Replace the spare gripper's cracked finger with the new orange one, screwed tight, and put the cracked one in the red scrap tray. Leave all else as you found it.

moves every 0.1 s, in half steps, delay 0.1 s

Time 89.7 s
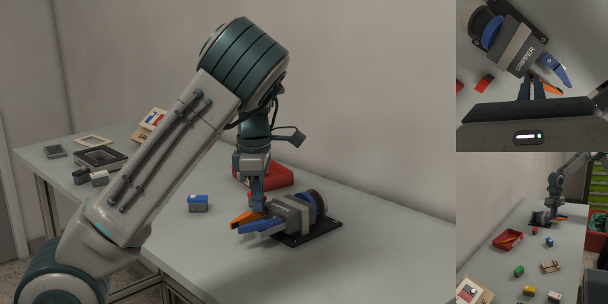C518 R505621513500600500471500404007e502530431

R499500502501624503500
R499500502502624501500
R499500502500624500500e458476521
R500502504502624501500
R500502504501626503500
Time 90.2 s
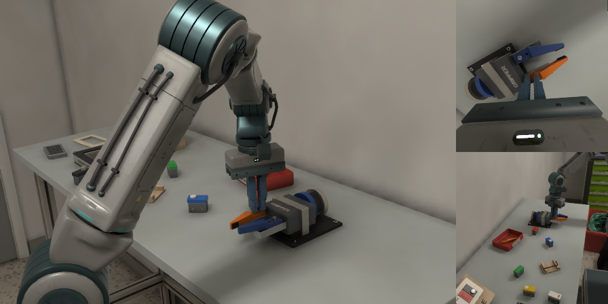C518 R505621513500600500401500484007e490522436

R500502504502626501500
R500502504502624501500
R500502504502624501500e471490517
R501502503502624501500
R501502503502624501500
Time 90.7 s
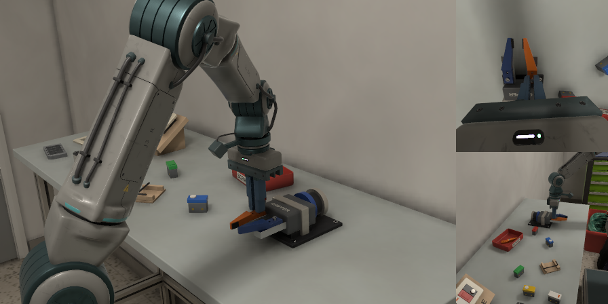C518 R505621513500600499442500582007e480518441

R501502503502624501500
R501502503502624501500
R501502503502624501500e479496514
R502502501502624501500
R502502501502626501500
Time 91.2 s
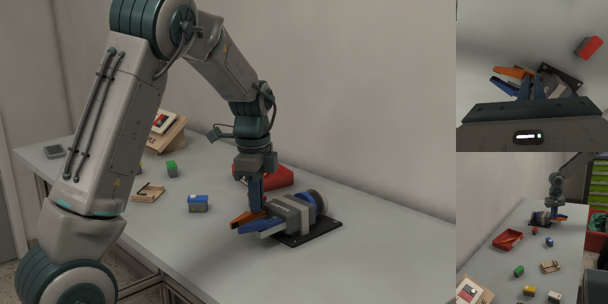C518 R505621513500600500547500588007e473516446

R502502501502626501500
R500502500499624502500
R500502500499624502500
R500502500500624500500e485498512
R498502499502598501500
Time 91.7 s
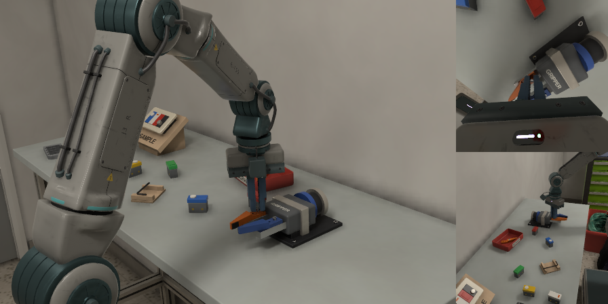C518 R505621513500600500600500497007e468515450

R498502499502552501500
hold
hold
hold
R498502499499498502514
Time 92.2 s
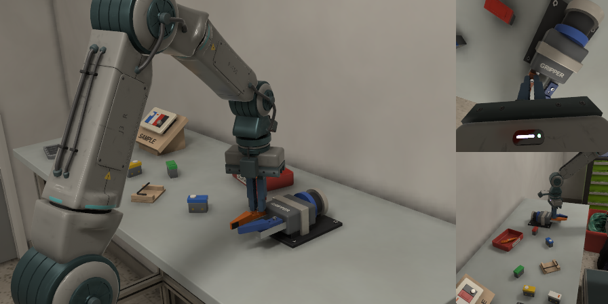C518 R506621513500600501593500463007e466515450

R498502499499498502506
hold
hold
R500500500498472499500
R500498500499426497500
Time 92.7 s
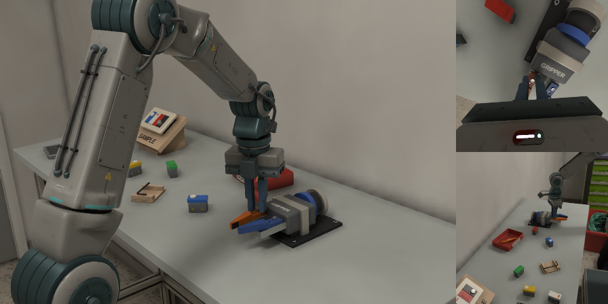C518 R505622513499600500593501464013e466515450

R500496500501390498500
R501496498500378500500
R503498499498376499500
R502500501499374497500e526504484
R500500500499374497500
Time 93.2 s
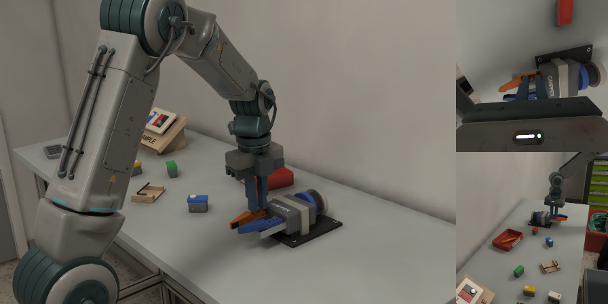C518 R505621513500600500581500559013e469515448

R500500500498376499500
R497500501498376499500
R500500500500376500500
R501500498500376500500e530508481
R501500498498374499500
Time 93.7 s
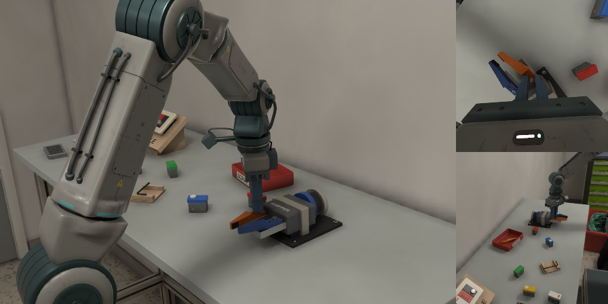C518 R505621513500600500484500599013e475516444

R500500500499374497500
R500498500499376497500e532512481
R500500500498376499500
R503500499498376499500
R500500500498376499500
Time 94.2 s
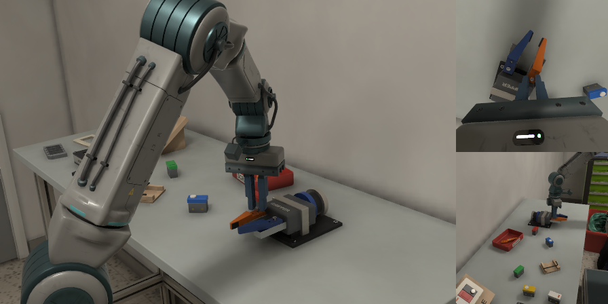C518 R505621513500600500404500529013e484519439

R500500500499376497500e542522479
R500500500501376498500
R501500498500376500500
R500500500498376499500
R500500500499376497500e548536482
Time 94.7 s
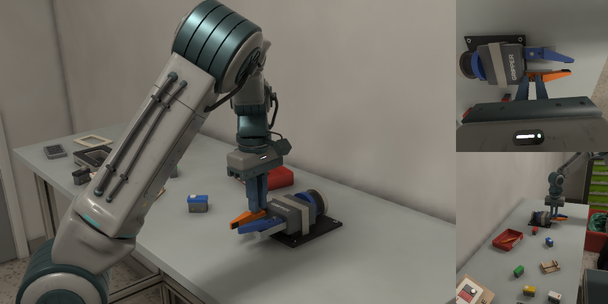C518 R505621513500600500432500427013e494524434

R501500498499376497500
R501500498499376497500
R500502500498376499500
R500504500498376499500e550550485
R502504501500402500487
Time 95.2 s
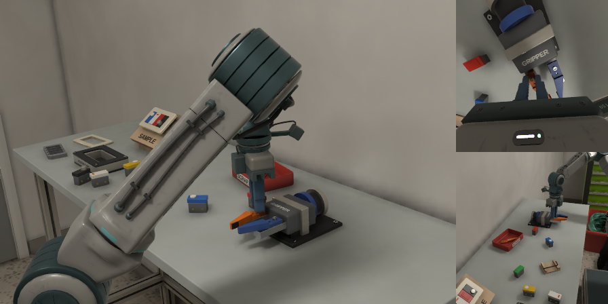C518 R505621513500600500535500406013e506534429

R502502501500448500500
R500500500
hold
R501500498500528500500
R501500498500574500500
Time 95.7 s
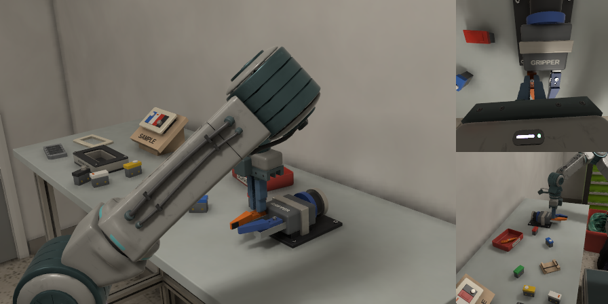C518 R505622514500600500564500423007e511540428

R498502499500612500500
R498502499500624500500e456456516
R500502500501626503500
R500502500501624503500
R499502502501624503500
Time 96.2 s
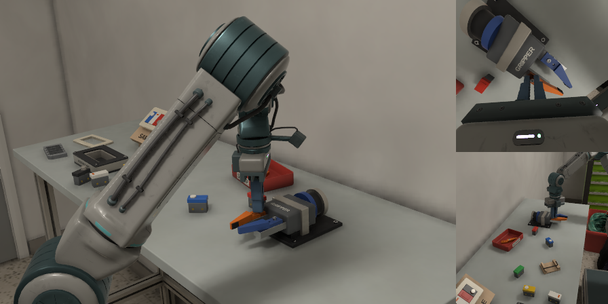C518 R505622513500600500470500405007e502530431

R499502502500624500500
R499502502500624500500e456472520
R499502502502624501500
R501502503501626503500
R501502503501626503500
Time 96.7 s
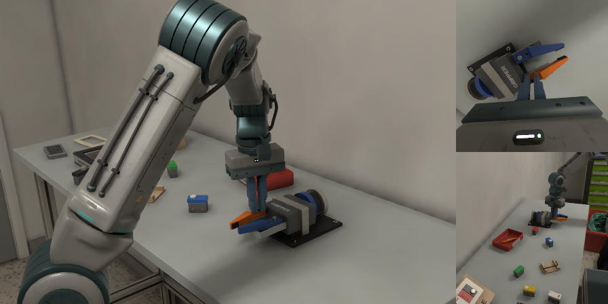C518 R505622513500600500401500484007e490522436

R501502503502624501500
R501502503502624501500e469486518
R501502503502624501500
R501502503502624501500
R501502503500624500500
